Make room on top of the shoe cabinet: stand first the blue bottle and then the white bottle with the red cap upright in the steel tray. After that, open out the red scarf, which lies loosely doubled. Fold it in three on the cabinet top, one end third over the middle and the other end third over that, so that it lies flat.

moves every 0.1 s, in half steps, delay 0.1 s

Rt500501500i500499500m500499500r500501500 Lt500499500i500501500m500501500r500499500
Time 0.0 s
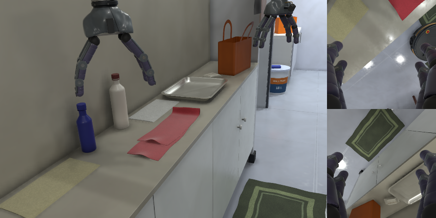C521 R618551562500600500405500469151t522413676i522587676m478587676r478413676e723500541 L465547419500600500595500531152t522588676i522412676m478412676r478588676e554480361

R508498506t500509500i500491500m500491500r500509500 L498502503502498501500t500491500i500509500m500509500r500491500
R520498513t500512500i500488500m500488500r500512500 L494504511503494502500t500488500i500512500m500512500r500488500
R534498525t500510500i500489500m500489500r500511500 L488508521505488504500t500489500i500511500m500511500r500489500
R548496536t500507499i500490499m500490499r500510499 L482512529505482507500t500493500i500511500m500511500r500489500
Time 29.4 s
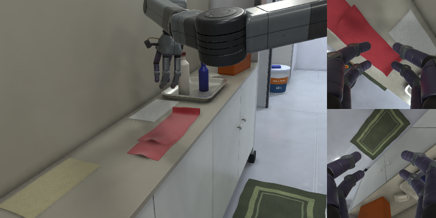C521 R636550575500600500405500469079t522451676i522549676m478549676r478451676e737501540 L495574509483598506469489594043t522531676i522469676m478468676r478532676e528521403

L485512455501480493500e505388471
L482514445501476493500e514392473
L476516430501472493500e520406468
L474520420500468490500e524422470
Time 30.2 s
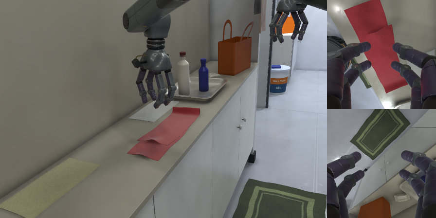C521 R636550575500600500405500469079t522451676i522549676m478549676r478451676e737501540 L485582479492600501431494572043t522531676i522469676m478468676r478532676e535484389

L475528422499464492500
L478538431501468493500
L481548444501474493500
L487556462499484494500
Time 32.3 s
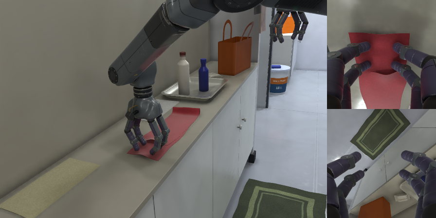C521 R636550575500600500405500469079t522451676i522549676m478549676r478451676e737501540 L478615461500600500413500550043t522531676i522469676m478468676r478532676e533492389

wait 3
Lt501501500
Lt501501499i500499500
L500504500
hold
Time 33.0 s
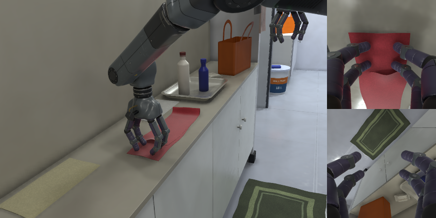C521 R636550575500600500405500469079t522451676i522549676m478549676r478451676e737501540 L478615461500600500413500550044t523532676i522469676m478468676r478531676e533492389

hold
Lt499500501
L497502490
L492502478
L485502465500498500500
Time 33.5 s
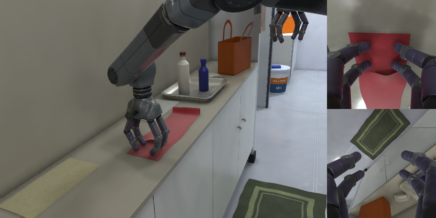C521 R636550575500600500405500469079t522451676i522549676m478549676r478451676e737501540 L478615460500600500413500550044t522532676i522468676m478468676r478531676e533492389

L480502454
L474502443500498500500r500501500
L470504435t501500499
L469504432500498500500
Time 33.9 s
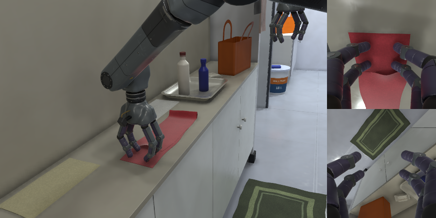C521 R636550575500600500405500469079t522451676i522549676m478549676r478451676e737501540 L473615449500600500413500549044t522532676i522468676m478468676r478531676e534489387

L469502430500496500500t501500500
L468504428
L468504428
L468504428497498500500t499500500i500498501
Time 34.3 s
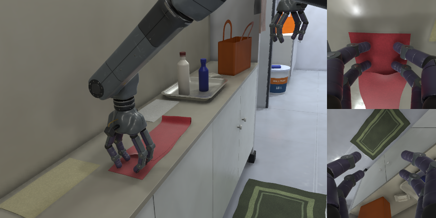C521 R636550575500600500405500469079t522451676i522549676m478549676r478451676e737501540 L467615436500600501412500547044t523532676i522469675m478468676r478532676e536487385

L466504430
L468504431r500501501
L468504431
L468504431500498500500
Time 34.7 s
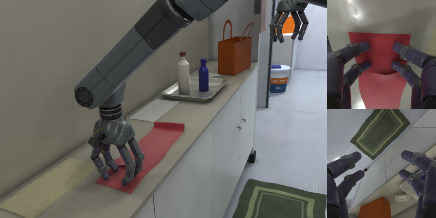C521 R636550575500600500405500469079t522451676i522549676m478549676r478451676e737501540 L459615420500600500411500546045t522532676i522468676m478468676r478532676e536487383

L468506434
L472504442
L479504453
L485504465
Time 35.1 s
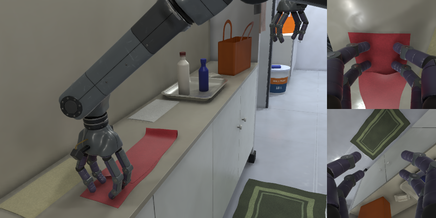C521 R636550575500600500405500469079t522451676i522549676m478549676r478451676e737501540 L452615407500600500411500546045t522532676i522468676m478468676r478532676e537489382

L490504477i500500501
L494504488
hold
Li500499500
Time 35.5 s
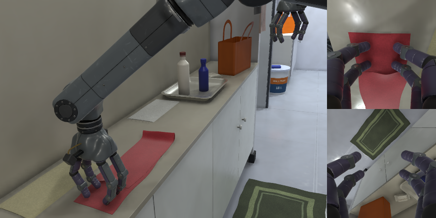C521 R636550575500600500405500469079t522451676i522549676m478549676r478451676e737501540 L450615403500600500411500545044t522532676i522468677m478468676r478532676e536490381

Li500499500
L500500500
L500492500r500499500
L502482501t500504500i500496500m500496500r500504500
L505466507499500502500t500506500i500495500m500494500r500506500
L509458515495500503500
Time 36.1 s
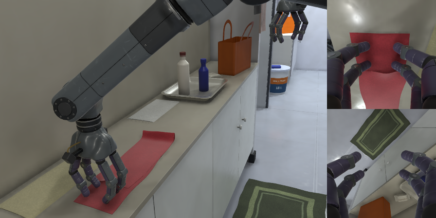C521 R635550575500600500405500469079t522451676i522549676m478549676r478451676e737501540 L450613403500600500411500546047t522533676i522467676m478468676r478533676e537489381

L514462527487500507500
L520470539480500509500
L520478542480500509500
L519484538483500509500
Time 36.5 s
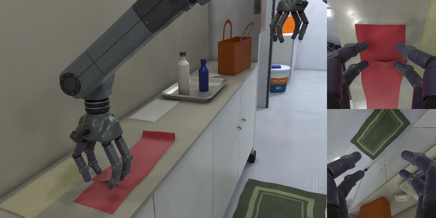C521 R636550575500600500405500469079t522451676i522549676m478549676r478451676e737501540 L453605408495599491411500546055t522537676i522463677m478463676r478538676e539480383

L512488527488500506500
L509492517492500504500
hold
hold
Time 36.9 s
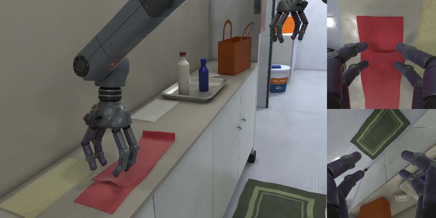C521 R636550575500600500405500469079t522451676i522549676m478549676r478451676e737501540 L456602414489598481411499546056t522537676i522463677m478462676r478538676e539475387

L500500500
hold
L500500500
L494510501500498500500
L487524500
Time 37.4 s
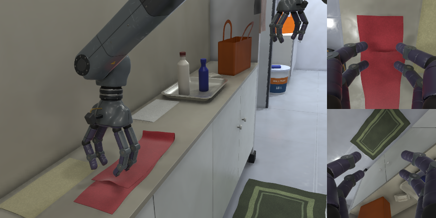C521 R636550575500600500405500469079t522451676i522549676m478549676r478451676e737501540 L456602414489597480411499546056t522537676i522463677m478462676r478538676e539475387

L484538500500498500500
L486544502500496500500
L492540501
L497528500
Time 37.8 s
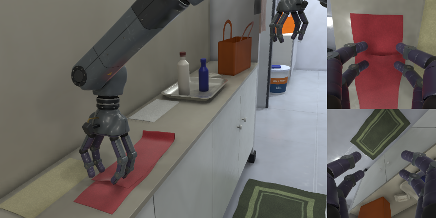C521 R636550575500600500405500469079t522451676i522549676m478549676r478451676e737501540 L453610414490598480410500543056t522537676i522463677m478462676r478538676e536482389

L500514500
hold
hold
hold
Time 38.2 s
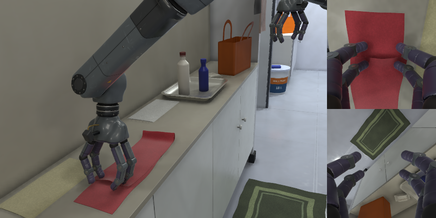C521 R636550575500600500405500469079t522451676i522549676m478549676r478451676e737501540 L452613414490597480410500543056t522537676i522463677m478462676r478538676e535484390

Lr500500499
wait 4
L500504500
hold
hold
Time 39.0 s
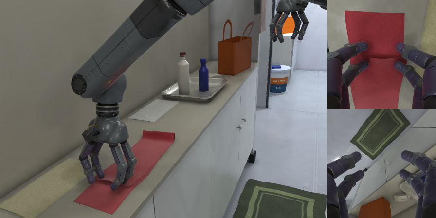C521 R636550575500600500405500469079t522451676i522549676m478549676r478451676e737501540 L452613414490598480410500543056t522538676i522463677m478462676r478538675e534485390

Lt500495500i500506499m500505500r500496500
hold
Lt500495500i500506500r500496501
Lt500495500i500505500m500505500r500496501
Lt500495500i500505500m500505500r500496500
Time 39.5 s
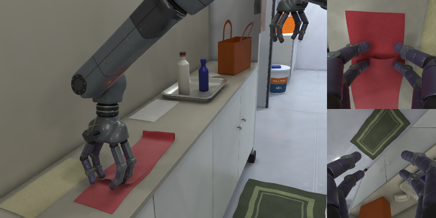C521 R636550575500600500405500469079t522451676i522549676m478549676r478451676e737501540 L452613414490598480410500543046t522533676i522468676m478465676r478535675e534485390

Lt500495500i500505500m500505500r500495500
Lt500495500i500505500m500505500r500495500
Lt500495500i500505500m500505500r500495500
Lt500495500i500505500m500505500r500495500
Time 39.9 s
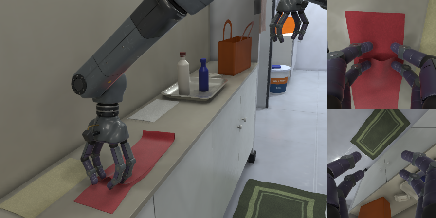C521 R636550575500600500405500469079t522451676i522549676m478549676r478451676e737501540 L452613414490598480410499543033t522526676i522474676m478469676r478532676e535485390

Lt500495500i500505500m500505500r500494500
Lt500495500i500505500m500505500r500494500
Lt500495500i500505500m500505500r500494500
Lt500495500i500505500m500505500r500494499
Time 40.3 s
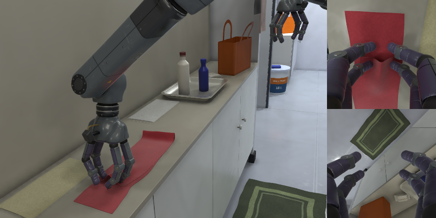C521 R636550575500600500405500469079t522451676i522549676m478549676r478451676e737501540 L452613414490598480410499543020t522519676i522480676m478473676r478528676e535484390

Lt500496500i500505500m500505500r500493499
Lt500496500i500505500m500505500
Lt500496500i500505500m500506500r500494500
Lt500496500i500505500m500506500r500495500
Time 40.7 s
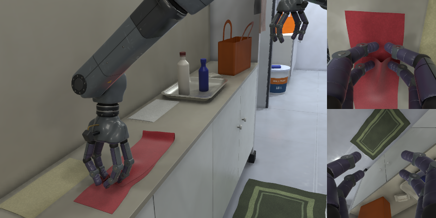C521 R636550575500600500405500469079t522451676i522549676m478549676r478451676e737501540 L452613414490598480410499543008t522513676i522486676m478477676r478523676e535484390

L500504500t500496500i500505500m500506500r500495500
Lt500495500i500505500m500507499r500494500
Lt500495500i500505500m500507499r500494500
L500504500t500495500i500506500m500507500r500494500
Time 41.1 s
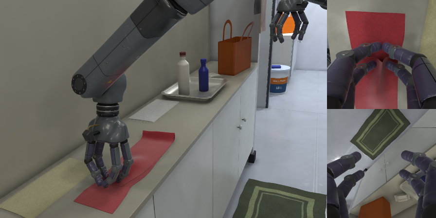C521 R636550575500600500405500469079t522451676i522549676m478549676r478451676e737501540 L452613414490598480410500543000t522509676i522491676m478480677r478519676e535484390

Lt500494500i500507499m500506500r500494500
Lt500494499m500506500r500494499
Lm500507499r500493499
Lm500506499r500493499
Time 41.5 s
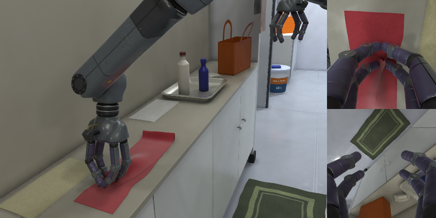C521 R636550575500600500405500469079t522451676i522549676m478549676r478451676e737501540 L452613414490598480410499543000t522507678i522491678m478488677r478513677e535484390

Lm500507499r500498499
Li500507497m500503499r500497499
Lt500491496i500513494m500508496r500491496
Lt500486494i500519491m500514493r500484493
Lt500482491i500526487m500520490r500477490
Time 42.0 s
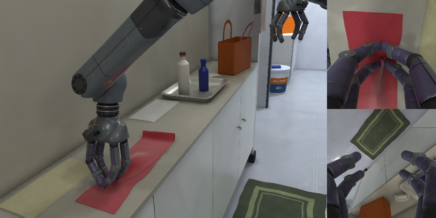C521 R636550575500600500405500469079t522451676i522549676m478549676r478451676e737501540 L452613414490598480410499543000t522506678i522492678m478492676r478512676e535484390

Lt500482491m500520490r500478490
Li500526486
hold
L500500500
L500498500i500526487
L503496500
L502486501
L502474504
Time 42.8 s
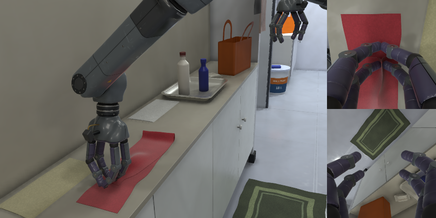C521 R636550575500600500405500469079t522451676i522549676m478549676r478451676e737501540 L453613414490597480410500543000t522505677i522492678m478492676r478511676e535484390

L504464508
L505458509
L507456513
L506458515
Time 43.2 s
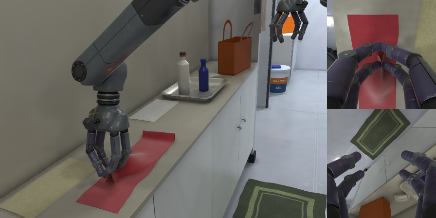C521 R636550575500600500405500469079t522451676i522549676m478549676r478451676e737501540 L453605416490597480410499543000t522505677i522492678m478492676r478511676e537479389

L506470512
L503480505
hold
hold
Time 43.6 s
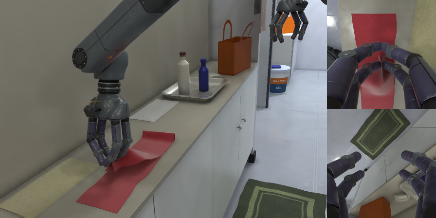C521 R636550575500600500405500469079t522451676i522549676m478549676r478451676e737501540 L454599418490597480410499543000t522505677i522492678m478492676r478511676e538475389

L500500500
hold
hold
hold
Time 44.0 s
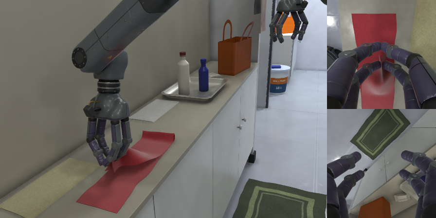C521 R636550575500600500405500469079t522451676i522549676m478549676r478451676e737501540 L454599418490597480410499543000t522505677i522492678m478492676r478511676e538475389

hold
hold
hold
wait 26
Le499510489
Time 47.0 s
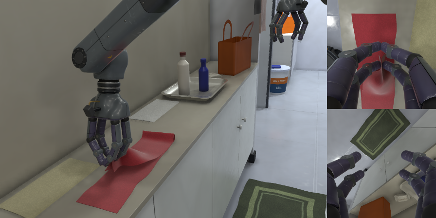C521 R636550575500600500405500469079t522451676i522549676m478549676r478451676e737501540 L454599418490597480410499543000t522505677i522492678m478492676r478511676e538475389

Le501518480
Le502518478
Le501520480
Le501520480
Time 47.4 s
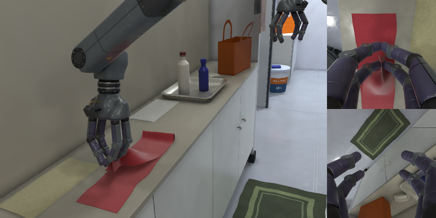C521 R636550575500600500405500469079t522451676i522549676m478549676r478451676e737501540 L454599418490598480410499543000t522505677i522492678m478492676r478511676e539478385

Le499522482
Le501520483
Le500520484
Le500520484
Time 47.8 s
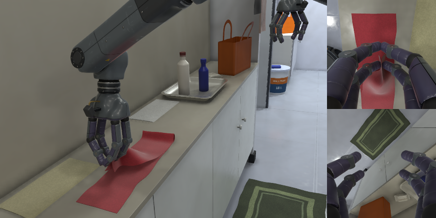C521 R636550575500600500405500469079t522451676i522549676m478549676r478451676e737501540 L454599418490597480410499543000t522505677i522492678m478492676r478511676e539482381

Le501518486
Le501520486
L502500501e501522486
Le500522487
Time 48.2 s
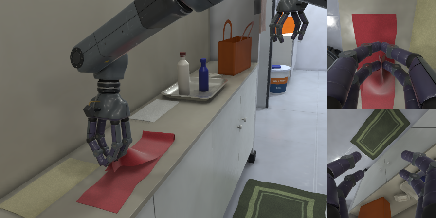C521 R636550575500600500405500469079t522451676i522549676m478549676r478451676e737501540 L454599418490597480410499543000t522505677i522492678m478492676r478511676e539486378

Le503518487
Le502518488
Le502520488
Le502522488
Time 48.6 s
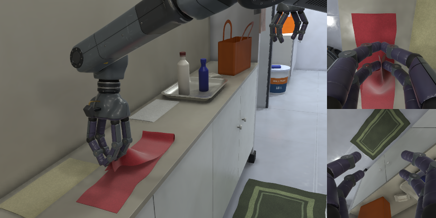C521 R636550575500600500405500469079t522451676i522549676m478549676r478451676e737501540 L454599418490597480410499543000t522505677i522492678m478492676r478511676e539491375

Le502524488
hold
Le502518491
Le504522488
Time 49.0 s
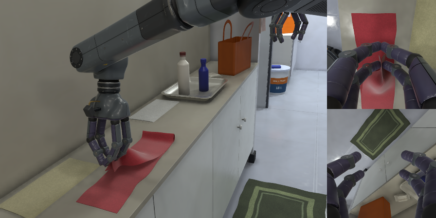C521 R636550575500600500405500469079t522451676i522549676m478549676r478451676e737501540 L454599418490597480410500543000t522505677i522492678m478492676r478511676e540495373

Le503522490
Le502522491
L500498500e501524493
Le503520492
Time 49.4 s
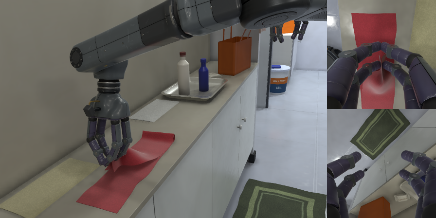C521 R636550575500600500405500469079t522451676i522549676m478549676r478451676e737501540 L454599418490597480410499543000t522505677i522492678m478492676r478511676e541500370

Le503518492
Le503520492
Le502520494
Le502524494
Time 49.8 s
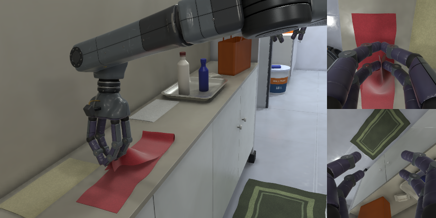C521 R636550575500600500405500469079t522451676i522549676m478549676r478451676e737501540 L454599418490597480410499543000t522505677i522492678m478492676r478511676e541504369

L502496504
L506486512
L509472520497502500500e500502500
L516458531e499502502
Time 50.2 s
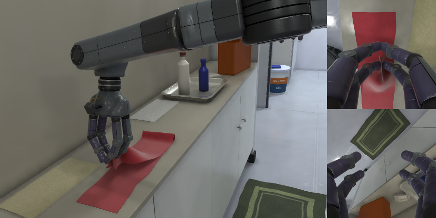C521 R636550575500600500405500469079t522451676i522549676m478549676r478451676e737501540 L455597420490597480410500543000t522505677i522492678m478492676r478511676e542507368

L522448543496500502500e495500506
L529442554
L533440565496500502500
L537446570494500501500
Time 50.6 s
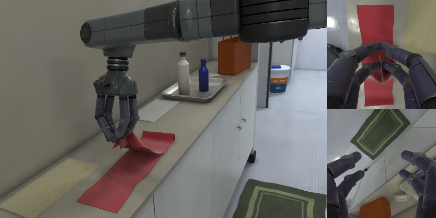C521 R636550575500600500405500469079t522451676i522549676m478549676r478451676e737501540 L460585430488597478410499544000t522505677i522492678m478492676r478511676e541507368

L538452574494500501500
L541460581494500501500
L544468586494500501500
L546478590494500501500
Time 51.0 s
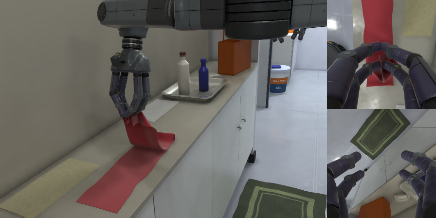C521 R636550575500600500405500469079t522451676i522549676m478549676r478451676e737501540 L469575447487596474410500544000t522505677i522492678m478492676r478511676e537506374

L549486593496500502500
L549494593496502502500
L548498594496502502500
L548500594496500502500
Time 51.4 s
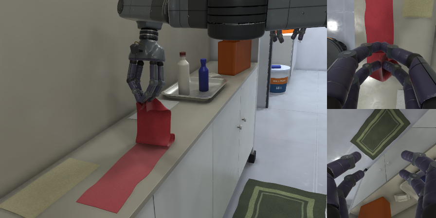C521 R636550575500600500405500469079t522451676i522549676m478549676r478451676e737501540 L480572467485595471411500545000t522505677i522492678m478492676r478511676e532507387

L549500593496500502500
L549500593496500502500
L549502593496500502500
L549504593496502502500
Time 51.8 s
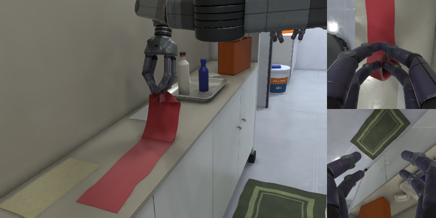C521 R636550575500600500405500469079t522451676i522549676m478549676r478451676e737501540 L490572487484593468410500545000t522505677i522492678m478492676r478511676e527510403

L548508594496502502500e495506590
L548516591496500502500e501504592
L546522587496500502500e506506589
L542528579
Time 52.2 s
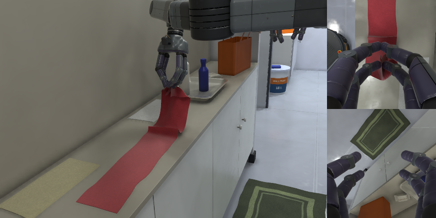C521 R636550575500600500405500469079t522451676i522549676m478549676r478451676e737501540 L501575507483592464411501545000t522505677i522492678m478492676r478511676e526512423

L538532571499502502500
L536538564
L534542563
L531546560502500501500
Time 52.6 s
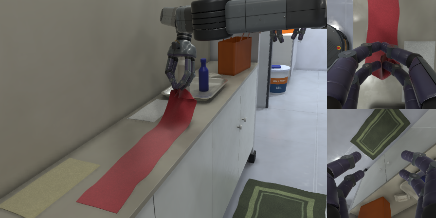C521 R636550575500600500405500469079t522451676i522549676m478549676r478451676e737501540 L508582521482591463411501545000t522505677i522492678m478492676r478511676e529515440

L531550558
L531554555500500500500
L529556554
L527556552500502503500e532518559
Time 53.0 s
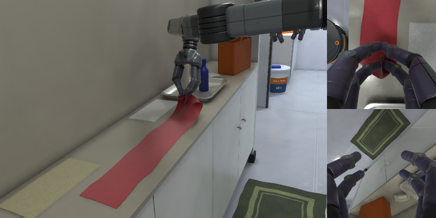C521 R636550575500600500405500469079t522451676i522549676m478549676r478451676e737501540 L516594536482591462411502545000t522505677i522492678m478492676r478511676e535519454

L527554550e534514557
L525548546
L520540539
L516530528
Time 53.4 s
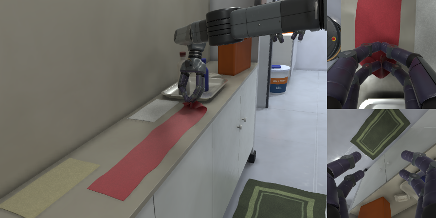C521 R636550575500600500405500469079t522451676i522549676m478549676r478451676e737501540 L522606546481590461411501546000t522505677i522492678m478492676r478511676e543523467

L510518516
L505508507500500500500
hold
L500500500
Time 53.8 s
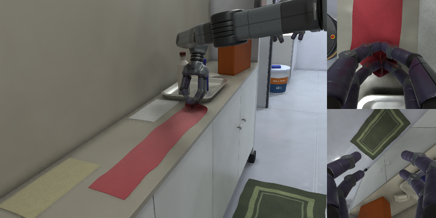C521 R636550575500600500405500469079t522451676i522549676m478549676r478451676e737501540 L523609549481590461411501546000t522505677i522492678m478492676r478511676e547525472

hold
hold
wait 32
L497488495
L493472487503500500500
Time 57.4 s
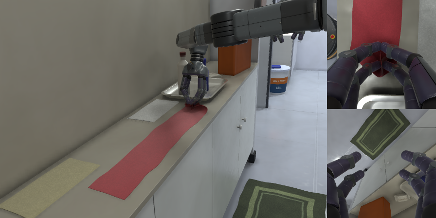C521 R636550575500600500405500469079t522451676i522549676m478549676r478451676e737501540 L523609549481590461411501546000t522505677i522492678m478492676r478511676e547525472

L489454476504500498500
L482442465
L475434452502500497500
L470432441505500497500
